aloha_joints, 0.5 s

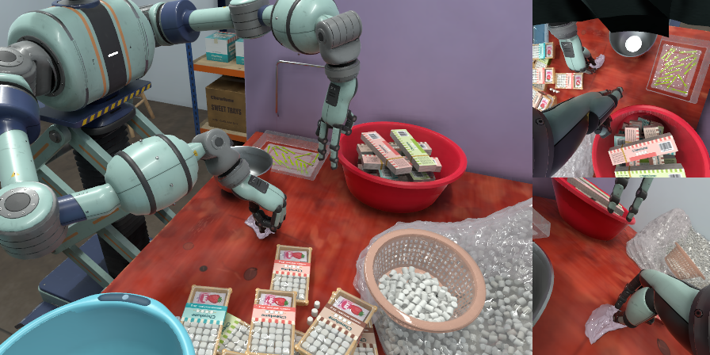R joints 65 42 -73 111 41 -75 58, 565 -134 16, 1 0 -100, 99 16 1, 0, tips 15 37 125, 21 58 125, 6 35 74, -10 32 70. L joints 102 -2 -96 40 91 -91 -87, 691 62 185, 49 56 -67, 37 56 74, 0, tips 55 -103 75, 27 -144 97, 5 -41 64, -18 -145 97. Torso joints 229. Camera 816 -736 575, -32 77 -55, 92 39 0
[1.782, -0.030, -1.681, 0.697, 1.592, -1.594, -1.514, 0.00, 0.055, -0.103, 0.075, 0.027, -0.144, 0.097, 0.005, -0.041, 0.064, -0.018, -0.145, 0.097, 1.131, 0.739, -1.271, 1.940, 0.711, -1.305, 1.018, 0.00, 0.015, 0.037, 0.125, 0.021, 0.058, 0.125, 0.006, 0.035, 0.074, -0.010, 0.032, 0.070, 0.229]

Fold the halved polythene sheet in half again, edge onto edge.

[1.781, -0.032, -1.681, 0.692, 1.592, -1.594, -1.517, 0.00, 0.055, -0.103, 0.075, 0.027, -0.143, 0.097, 0.005, -0.041, 0.064, -0.018, -0.144, 0.097, 1.142, 0.721, -1.272, 1.904, 0.762, -1.325, 0.991, 0.00, 0.014, 0.035, 0.124, 0.021, 0.058, 0.125, 0.006, 0.035, 0.074, -0.010, 0.032, 0.069, 0.229]
